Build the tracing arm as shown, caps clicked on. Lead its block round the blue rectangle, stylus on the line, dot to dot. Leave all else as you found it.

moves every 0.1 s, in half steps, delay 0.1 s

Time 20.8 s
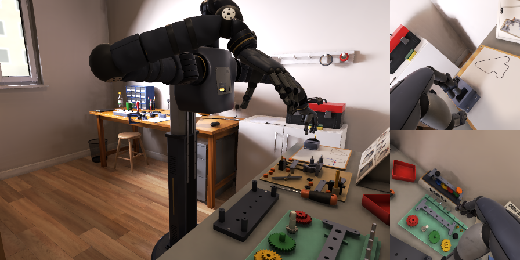C513 R543520394500600500581500441096t515488623i521606624m504606625r487607622l472604602e446495410 L643571543503600502413504451031t515476624i523431625m507430626r490460565l478460559e628507609

L413494403500554503500r500500501e529514416
L415496404499554502500l501501501e524516413
L418498407499554502500e518516411
L417502408499556502500e514514410
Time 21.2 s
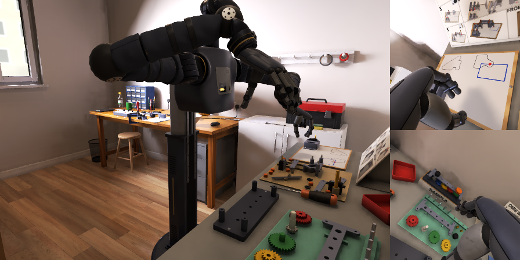C513 R543520394500600500581500441096t515488623i521606624m504606625r487607622l472604602e446495410 L624570521503600501400503491031t515476624i523431625m507430626r490460566l479461560e635510591

L417508408499556504500e506510404
L415514410499554504500e499514403
L415520414499554502500e494516407
L420522421499550502500
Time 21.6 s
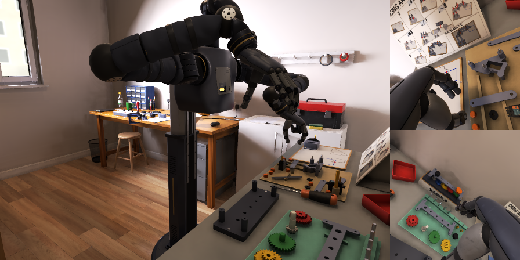C513 R543520394500600500581500441096t515488623i521606624m504606625r487607622l472604602e446495410 L603573498501600500407501537031t515476624i523431625m507430626r490460566l479461560e636514564

L430520431499544502500
L448524450499530502500
L469528471499518502500
L487522487499508502500
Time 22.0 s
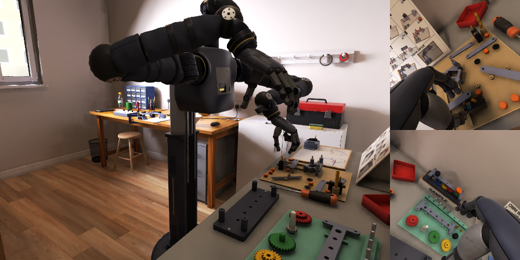C513 R543520394500600500581500441096t515488623i521606624m504606625r487607622l472604602e446495410 L592578487501600500419501558031t515476624i523431625m507430626r490460566l479461560e634517553

hold
L500502500500500500500
hold
Lt500501500i500499500m500499500
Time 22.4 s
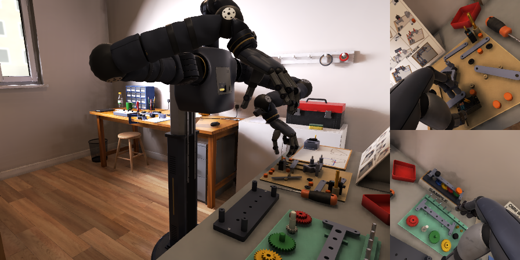C513 R543520394500600500581500441096t515488623i521606624m504606625r487607622l472604602e446495410 L591580486500600500420500560031t515476624i523431625m507430626r490460566l479461560e633519551

L502514497e500498497
L503532492500502500500
L502534494i500499500
L500528497
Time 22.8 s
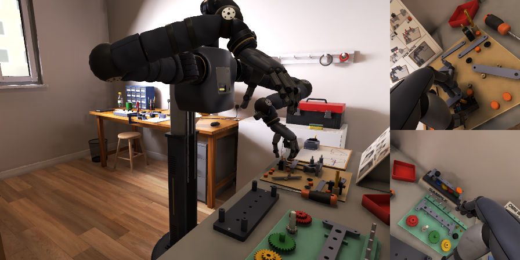C513 R543520394500600500581500441096t515488623i521606624m504606625r487607622l472604602e446495410 L591585485500600500421500561033t515477624i523430626m507429626r490460566l479461560e632521551

L498518499
L497510500
hold
L500502500
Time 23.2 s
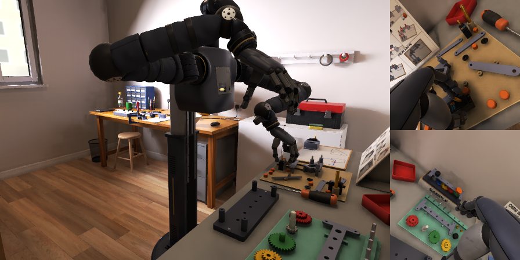C513 R543520394500600500581500441096t515488623i521606624m504606625r487607622l472604602e446495410 L591588485500600500420500561033t515477624i523429626m507429626r490460566l479461560e632522551

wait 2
Lt500499500i500502500m500502500
Lt500495500i500505500m500506500
Li500505500
Li500506500m500506500
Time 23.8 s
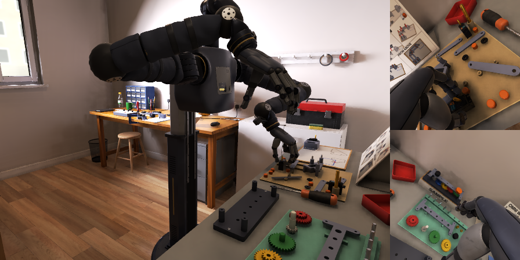C513 R543520394500600500581500441096t515488623i521606624m504606625r487607622l472604602e446495410 L591588485500600500420500561027t515475624i523432626m507433626r490460566l479461560e632522551

Lt500496500i500506500m500506500
Li500506500m500506500
Lt499496500i500506500m500506500
Lt499501500i500506500m500501499
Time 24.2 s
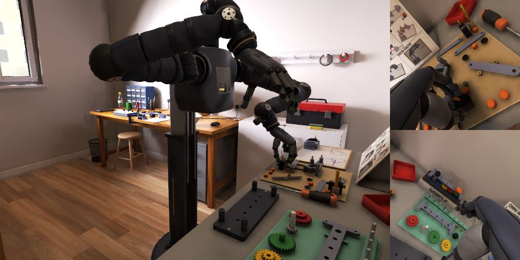C513 R543520394500600500581500441096t515488623i521606624m504606625r487607622l472604602e446495410 L591588485500600500420500561017t516471624i524439626m507439626r490460566l479461560e632522551

Lt500493498i500504499m499504498r500500499l500500499
Lt502481494i499507497m499508496r500500497l500500498
Lt504470489i498511495m499513494l501500497
Li497512495r500500497
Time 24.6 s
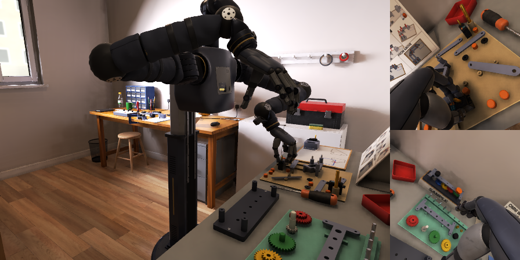C513 R543520394500600500581500441096t515488623i521606624m504606625r487607622l472604602e446495410 L591588485500600500420500561015t515471624i524441626m506440625r490460565l479461559e632522551

Li497514494m499514493r500500497l501499497
hold
Lr500500497l500500498
Li498514495m499514494r500500497l500500498
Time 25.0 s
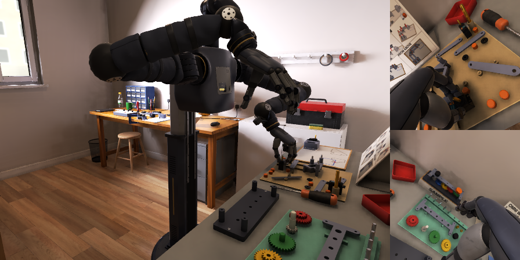C513 R543520394500600500581500441096t515488623i521606624m504606625r487607622l472604602e446495410 L591588485500600500420500561014t515469624i523441625m506441625r490460561l479460555e632522551

L500490500
L500478500t503472489r500499497l500499498
L510468513500492500500
L525462530500480497500e511482519
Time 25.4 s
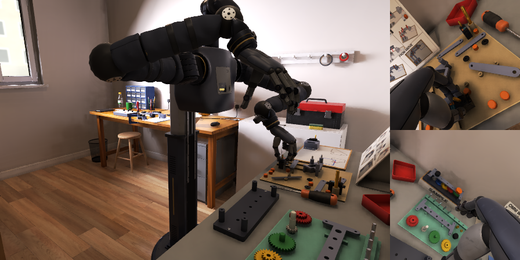C513 R543520394500600500581500441096t515488623i521606624m504606625r487607622l472604602e446495410 L591585485500600500420500560014t516469624i523441626m506441625r490460558l479460553e632521552

L551460552499464494500r500499499l500499499e515478537
L574460572500450493500e516482558
L584464587503442492500e515482569
L588466593505440491500t502473489r499499499l500499499e514464567
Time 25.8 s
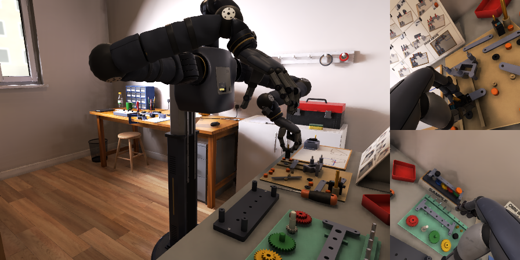C513 R543520394500600500581500441096t515488623i521606624m504606625r487607622l472604602e446495410 L604576498504600501406504533014t516469624i523441626m506441625r490459557l478459552e636516564

L586470591506440489500e516436555
L585476590507438490500e513418545
L587484590509436492500e509414545
L591490592509436492500e503436552
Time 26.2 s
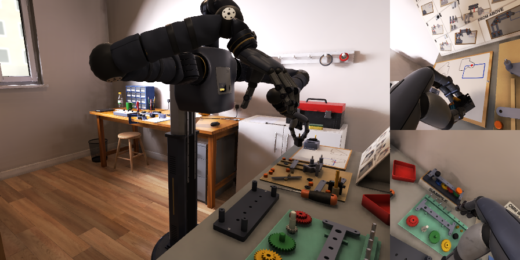C513 R543520394500600500581500441096t515488623i521606624m504606625r487607622l472604602e446495410 L622570519509599508401510488013t516469624i523440626m506441626r490458556l478458551e638501576

L592496593508436493500e491468564
L594500595509436495500e490490568
L589504591511440496500e491502558
L577508584510446497500e489506547
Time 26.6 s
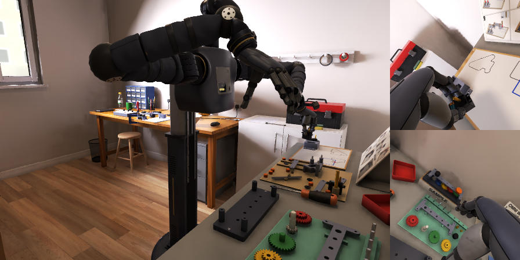C513 R543520394500600500581500441096t515488623i521606624m504606625r487607622l472604602e446495410 L642570540507598518419516444013t516469624i523440626m506441626r490458556l478458551e636497590

L557514564507458498500e492506530
L538522542507472498500e497510510
L520526523504486498500e500510500
L505524506
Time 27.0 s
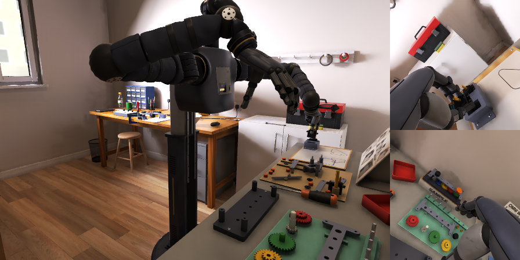C513 R543520394500600500581500441096t515488623i521606624m504606625r487607622l472604602e446495410 L653573553502597524438520425013t516469624i523440626m506441626r490458556l478458551e635499594

L497514500
hold
L500500500
hold
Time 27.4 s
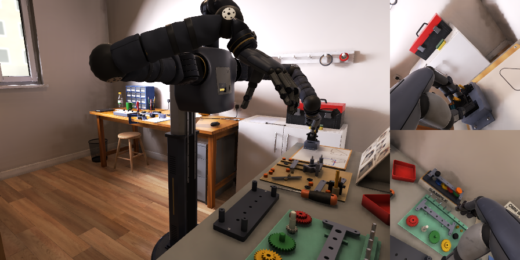C513 R543520394500600500581500441096t515488623i521606624m504606625r487607622l472604602e446495410 L653576553502597524438521424013t516469624i523440626m506441626r490458556l478458551e635499593

L500500500
L498504499501500498500
L497508500504502498500
L500508500504502498500
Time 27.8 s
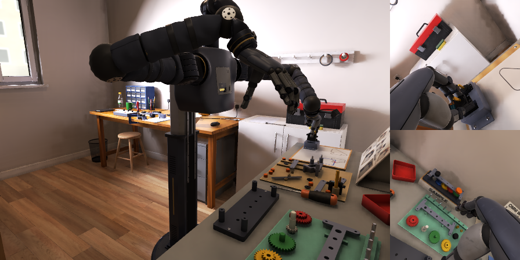C513 R543520394500600500581500441096t515488623i521606624m504606625r487607622l472604602e446495410 L653577553503597526438522425013t516469624i523440626m506441626r490458556l478458551e635500593

L500508500
L500508497
L501506496
L502502494
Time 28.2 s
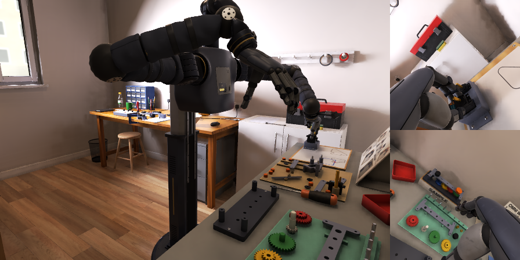C513 R543520394500600500581500441096t515488623i521606624m504606625r487607622l472604602e446495410 L654579553504596526438523425013t516469624i523440626m506441626r490458556l478458551e636501591

L500500493
L500500500492500501500
L500502510479500501500t501473490i498515494m500513494r500499500
L501502516470500502500
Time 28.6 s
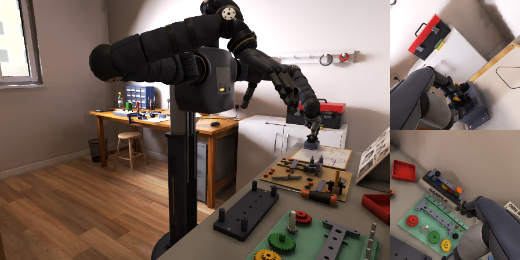C513 R543520394500600500581500441096t515488623i521606624m504606625r487607622l472604602e446495410 L654579552503597522438519424013t515469624i523440626m506441626r490458556l478458551e635501592

L501504516468500503500
L501506511475500503500
L502510507
L500512503
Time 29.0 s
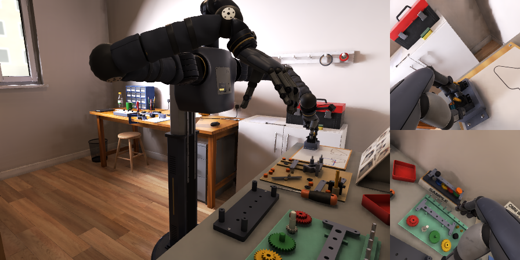C513 R543520394500600500581500441096t515488623i521606624m504606625r487607622l472604602e446495410 L654581555501600502437503422014t515470624i524441625m507441626r490457556l478458551e630500606

L499512502500500500500
L499512502
L500512503
L499510502
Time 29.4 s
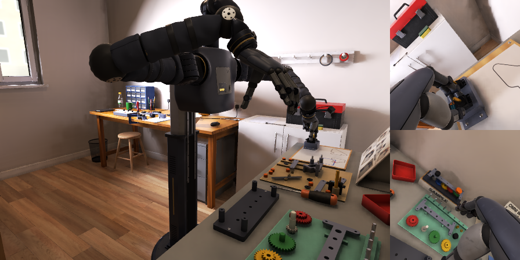C513 R543520394500600500581500441096t515488623i521606624m504606625r487607622l472604602e446495410 L654583555501600502437503422014t515470624i525441625m507441626r490457556l478458551e630501606

L499510502
L500510503
hold
L499502502
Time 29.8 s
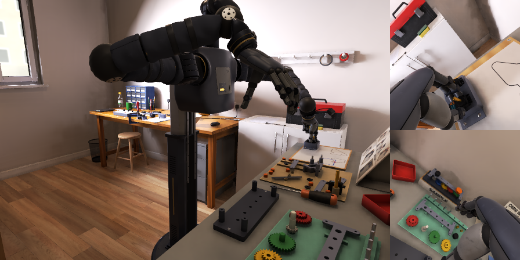C513 R543520394500600500581500441096t515488623i521606624m504606625r487607622l472604602e446495410 L654585555501600502437503422014t515470624i525441625m507441626r490457556l478458551e631502605

hold
hold
Lt501481494i497510497m499508497
L500500500t500495499i499502499m500502499
Lt500501500i500499500m500499500
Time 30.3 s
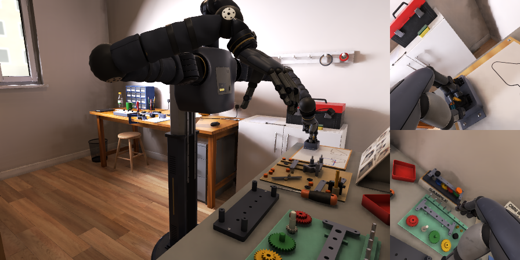C513 R543520394500600500581500441096t515488623i521606624m504606625r487607622l472604602e446495410 L654585555501600502437503422014t515470624i524441626m507441626r490457556l478458551e631502605

Lt500502500i501498500m500497500
Lt500503500i501497500m500496500
L500496500t500504500i500494500m500493500r500500501l500500501
L501484498t500506500i500490500m500490500r500502503l501502503e500486503
